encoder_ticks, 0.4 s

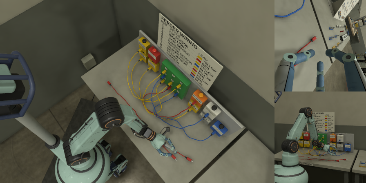R joints 29 27 134 60 -51 51, 308 -384 100, 12 -86 -50, -83 -36 43, 31, tips 0 -24 146, 20 12 147, -20 12 147. Torso joints 280. Base. Camera 96 -373 1343, 28 28 -92, 63 -78 -5
2375,2357,3578,2726,1471,2624,31,0,-24,146,20,12,147,-20,12,147,280,0,0,2048

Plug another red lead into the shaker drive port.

2396,2388,3564,2701,1467,2641,31,0,-24,146,21,12,147,-21,12,147,280,0,0,2048
